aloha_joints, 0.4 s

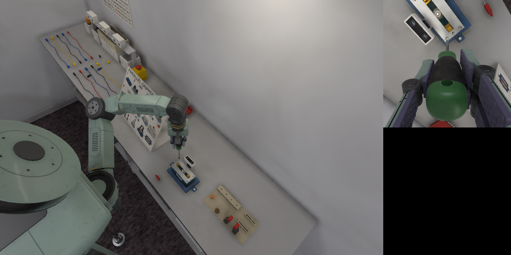R joints -57 111 60 113 59 107 70, 599 -35 250, 0 0 -100, -69 72 0, 30. Torso joints 613. Base. Camera 232 -424 1094, 45 39 -81, 68 -73 3
[-0.996, 1.929, 1.055, 1.966, 1.022, 1.866, 1.228, 0.25, 0.613, 0.000, 0.000, 0.000]

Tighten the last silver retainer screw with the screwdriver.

[-1.002, 1.928, 1.063, 1.968, 1.024, 1.860, 1.229, 0.00, 0.612, 0.000, 0.000, 0.000]
